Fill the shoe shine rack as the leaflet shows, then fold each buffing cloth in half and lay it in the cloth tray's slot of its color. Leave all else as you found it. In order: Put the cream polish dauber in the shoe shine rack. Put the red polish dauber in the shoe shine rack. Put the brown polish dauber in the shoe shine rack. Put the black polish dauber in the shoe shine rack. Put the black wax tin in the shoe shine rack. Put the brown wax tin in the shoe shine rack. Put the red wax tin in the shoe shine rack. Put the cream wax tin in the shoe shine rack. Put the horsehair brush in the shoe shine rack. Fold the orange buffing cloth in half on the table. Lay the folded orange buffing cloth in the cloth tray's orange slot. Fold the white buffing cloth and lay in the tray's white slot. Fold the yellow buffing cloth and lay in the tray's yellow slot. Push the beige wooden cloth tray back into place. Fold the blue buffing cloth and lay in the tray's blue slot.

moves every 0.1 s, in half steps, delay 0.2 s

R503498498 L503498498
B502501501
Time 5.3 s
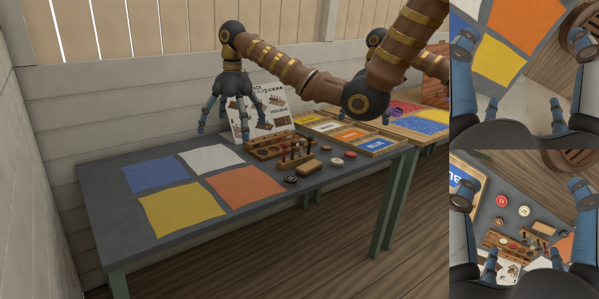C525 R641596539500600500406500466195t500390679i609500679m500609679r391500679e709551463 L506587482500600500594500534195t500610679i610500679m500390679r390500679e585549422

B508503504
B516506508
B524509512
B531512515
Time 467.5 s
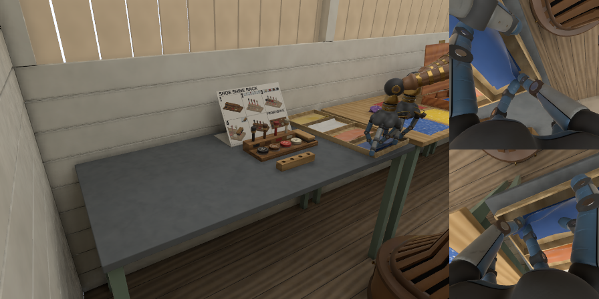C525 R723647605497600503417496556000t500488682i615500677m500507683r384500677e814534634 L684649575498600503578504437001t500496677i620500676m500475676r384500677e771530538

R502498492t500480497i526500483m500525499r479500487 L503498489t500535503i522500485m500491503r473500483
R502498492t500480498i522500485m501531498r484500489 L505498488t500530501i518500486r477500484
R504496491m500524498r487500490 L505498488t500520500i511500491r487500490
R504494491i507500495m500510499r490500493 L503494489t500508498r495500495
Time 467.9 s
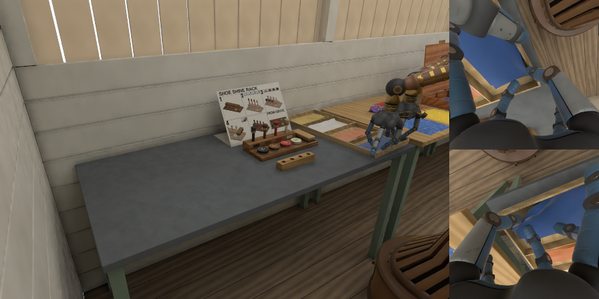C525 R724647604497600503417496556033t500471679i639500663m500524680r364500665e815535634 L685649574498600503578504437038t500527680i641500662m500469678r359500662e772529537

R502490492t500499500 L504490491
R501484493 L503484494t500500499r498500498
R502478495 L500478496r495500496
R503468496 L498470497r495500496
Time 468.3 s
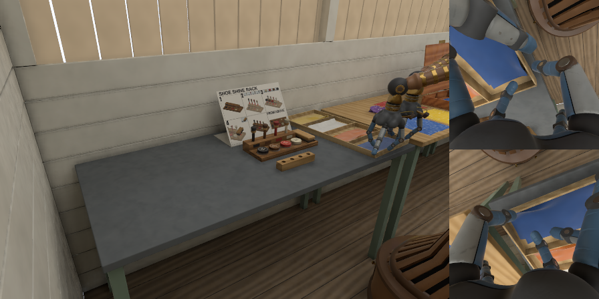C525 R724645603497600503417496556048t500466679i645500659m500534679r355500658e816534634 L686646572498600503578504437047t500534679i645500658m500467679r357500661e774528536

R503460498e504482516 L499462498r498500498
R502454499 L499456498
R501452497i502500498 L499452498r499500499
R500454496 L499454498
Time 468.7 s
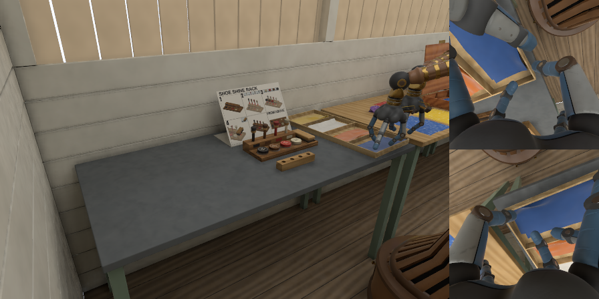C525 R725637603497600503417496555048t500466679i645500659m500534679r355500658e817531637 L686638572498600503578504437047t500534679i646500658m500467679r356500659e777525536

R498458497 L499458498
R496466497 L499466498
R499476498 L498476497
R499486498 L500488496
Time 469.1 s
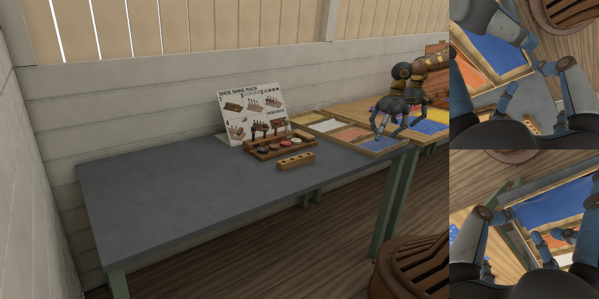C525 R725627603497600503417496556048t500466679i644500659m500534679r355500658e818528639 L686629572498600503578504437047t500534679i646500658m500467679r355500659e779521537

hold
hold
hold
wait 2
L499500498
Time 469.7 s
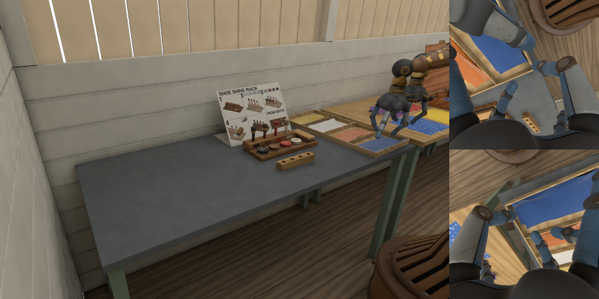C525 R725626603497600503417496556048t500466679i644500659m500534679r355500658e818528639 L686628572498600503578504437047t500534679i646500658m500467679r355500659e780521537

hold
L499500498
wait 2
R506496499500502500500t500495500m500505500 L495496496t500505500m500494500
R514494504t500489500m500511500 L492494493502502499500t500511500m500489500
R523492508501504502500t500485500m500516500 L485490490503504501500t500515500m500484500e494494517
R531488510503508501500t500483500m500518500 L477486488501504502500t500517500m500482500e492484534
R538486515503510501500t500483500m500518500 L474484487501506502500t500517500m500482500e490494526
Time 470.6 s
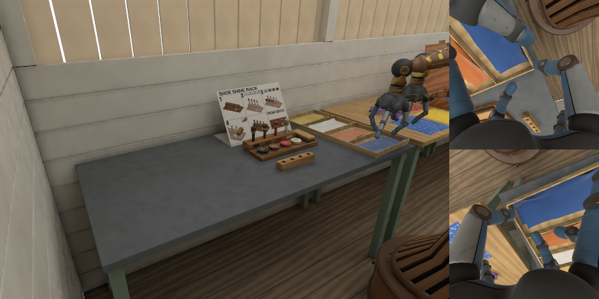C525 R727626604497600503418496557062t500458679i644500659m500540679r355500658e822526640 L685627572498600504577504436062t500542679i646500658m500460679r355500659e779520539

R540488519501510502500t500485500m500516500 L471484484503506501500t500515500m500484500
R543486520501510502500 L468484484503506501500
R542484518503510501500e546474504 L468484484501506502500
R541484520503510501500 L470482483501506502500
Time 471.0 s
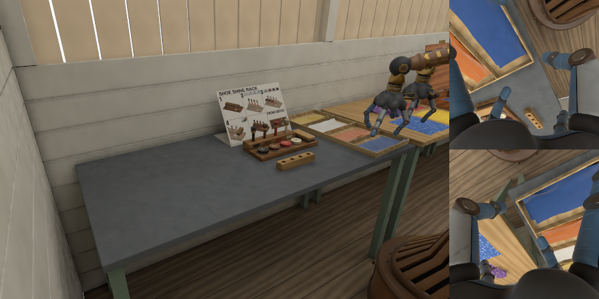C525 R736623608496600505422494562103t500438679i644500659m500561679r355500658e833523639 L679624569497600505574506433103t500562679i646500657m500439679r355500659e777521542

R540484519503508501500 L468482484504506503500
R543484520503508501500 L470482483504506503500
R541484516501510502500 L471482482501508502500
R542486518501510502500 L470484483503508501500
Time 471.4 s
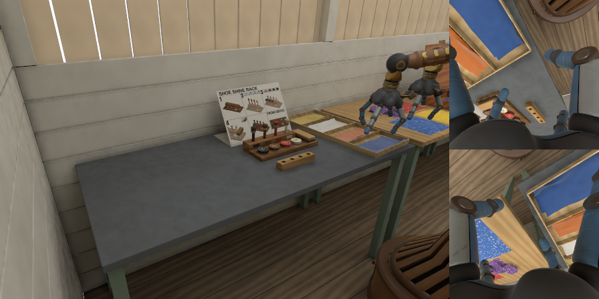C525 R745620613495600507427492568109t500436679i644500659m500564679r355500658e843518639 L672620566496600507571508430109t500564679i646500657m500436679r355500659e774525541

R542486518503510501500 L470486483503506501500
R536488514503508501500 L474486482501504502500
R528490509500506500500 L480488488501504502500
R519494505500504500500 L486492492
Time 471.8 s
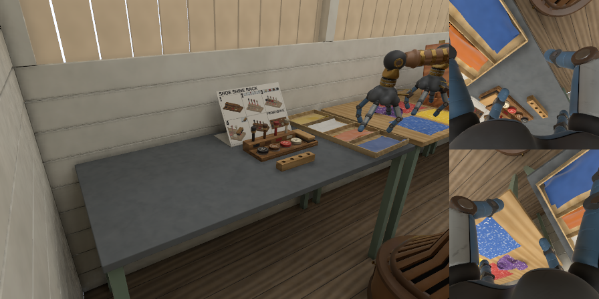C525 R755616618494599509433489573109t500436679i644500659m500564679r355500658e854513637 L665616563495599509566510426109t500564679i646500657m500436679r355500659e770529540

R512496505502504499500 L492496493
L495498496
R499498498500500500500
R499498498
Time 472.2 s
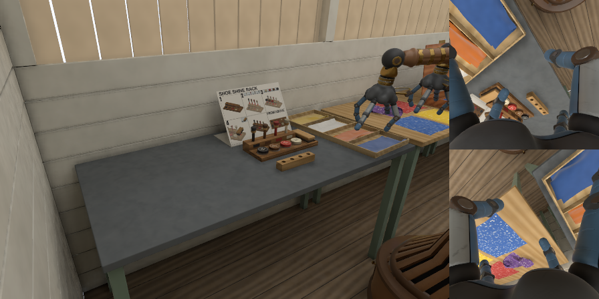C525 R758616619494599509435489575109t500436679i644500659m500564679r355500658e857512636 L663615562495599509566510425109t500564679i646500657m500436679r355500659e769530541

L500500496
hold
hold
B496500500
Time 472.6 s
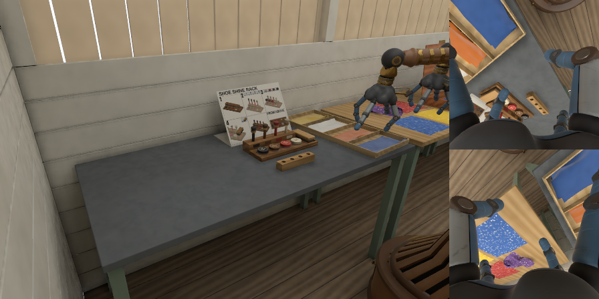C525 R758616620494599509434489575109t500436679i644500659m500564679r355500658e857511636 L663615562495599509566510425109t500564679i646500657m500436679r355500659e769530541

B486500500
B472500500
L503496489503502501500 B459500500
L505494488 B449500500
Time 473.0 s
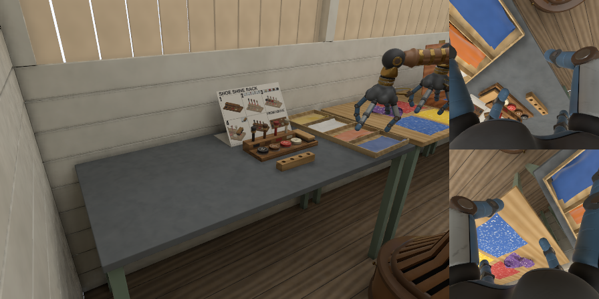C525 R760616617495599508434490575109t500436679i644500659m500564679r355500658e861511630 L665616559495600508566510425109t500564679i646500657m500436679r355500659e772530535

B443500499
L499500498 B442500499
B447500500
B456500500
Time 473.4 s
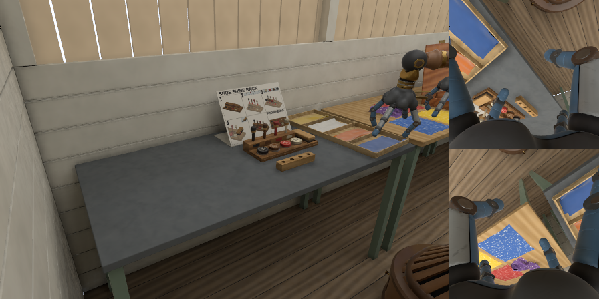C525 R775615593494599509435489575109t500436679i644500659m500564679r355500658e873511609 L680615535494599510565511425109t500564679i646500657m500436679r355500659e785530514

B468500500
B482500500
hold
hold
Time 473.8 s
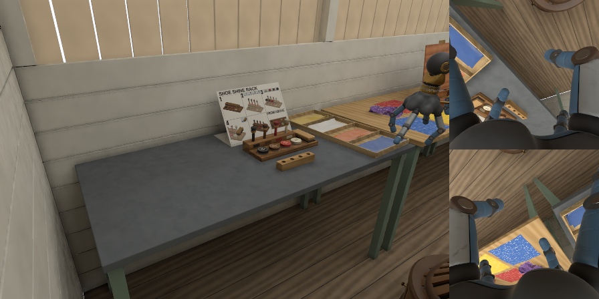C525 R782615581494599509435489575109t500436679i644500659m500564679r355500658e880511597 L687615523494599510565511425109t500564679i646500657m500436679r355500659e792531502

hold
hold
hold
hold
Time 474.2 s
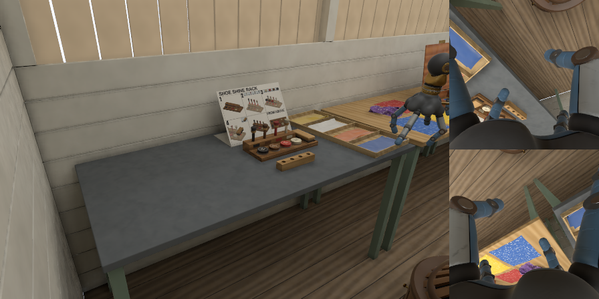C525 R781616582494599509435490575109t500436679i644500659m500564679r355500658e880511597 L686615524495599509565510425109t500564679i646500657m500436679r355500659e792531502

hold
hold
R497500499
hold
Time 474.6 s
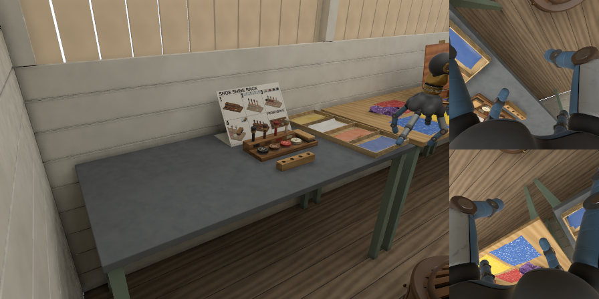C525 R782615581494599509435489575109t500436679i644500659m500564679r355500658e881511597 L687615523494599510565511425109t500564679i646500657m500436679r355500659e792530502

hold
hold
hold
hold
